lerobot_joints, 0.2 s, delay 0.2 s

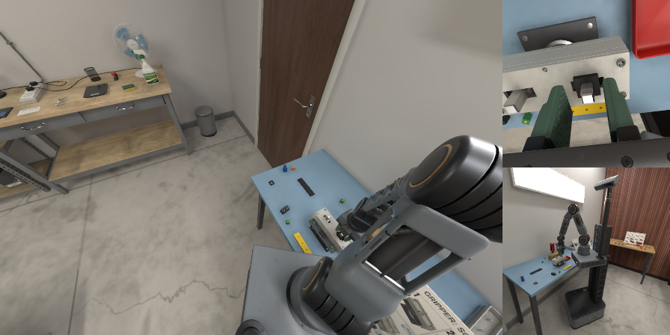R joints 33 17 144 -1 18 23, 287 -147 952, 1 -1 -100, -82 -57 0, 34. Torso joints 595. Base. Camera 16 178 1617, 63 10 -77, 16 -99 0
{"j1.pos": 32.7, "j2.pos": 16.9, "j3.pos": 144.5, "j4.pos": -0.6, "j5.pos": 17.6, "j6.pos": 23.1, "grip.pos": 36, "t1.pos": 594.5, "forward.pos": 0.0, "left.pos": 0.0, "turn_left.pos": 0.0}

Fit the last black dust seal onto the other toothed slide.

{"j1.pos": 22.4, "j2.pos": 11.2, "j3.pos": 141.4, "j4.pos": -1.4, "j5.pos": 26.9, "j6.pos": 33.6, "grip.pos": 49, "t1.pos": 594.4, "forward.pos": 0.0, "left.pos": 0.0, "turn_left.pos": 0.0}
